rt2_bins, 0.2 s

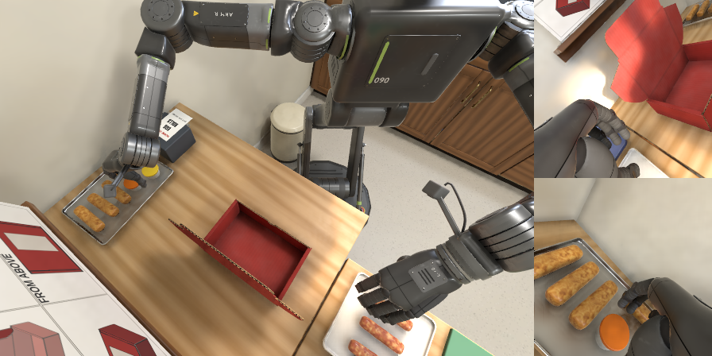R 246 -728 910, -3 -10 -99, -32 -94 10, 66, tips 15 4 124, 24 85 125, 6 86 125, -10 40 66, -21 39 60. L 534 -121 1035, 7 -16 -98, -42 89 -17, 32, tips 15 -23 124, 21 -70 125, 4 -71 125, -12 -71 122, -28 -73 110. Base. Camera 581 -317 1539, -48 -1 -88, -1 100 -1

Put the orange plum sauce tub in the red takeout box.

0 128 128 128 128 128 128 85 128 128 128 128 128 128 128 128 128 128 128 128 128 128 128 128 128 128 128 128 128 168 128 128 128 128 128 128 128 128 128 128 128 128 128 128 128 128 128 128
